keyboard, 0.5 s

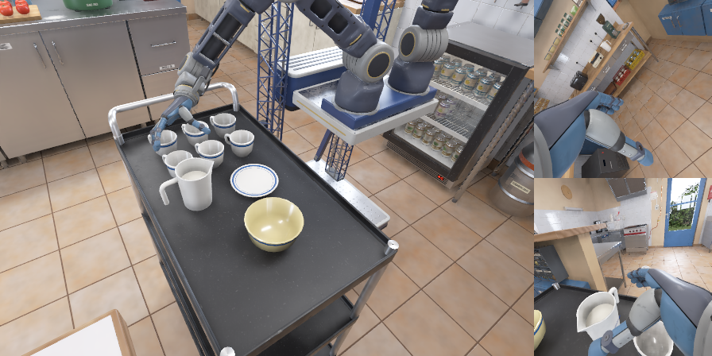R -183 440 601, 44 53 -72, -85 -2 -53, 81, tips 13 -23 96, 18 102 97, 3 102 98, -11 103 94. L 656 222 620, 0 100 0, -55 0 84, 81, tips 13 10 103, 18 -89 104, 3 -89 105, -11 -90 102. Camera 1441, 3 68 73, 100 -4 0

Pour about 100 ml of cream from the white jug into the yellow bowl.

R> a3 f3 s2 e1 l1
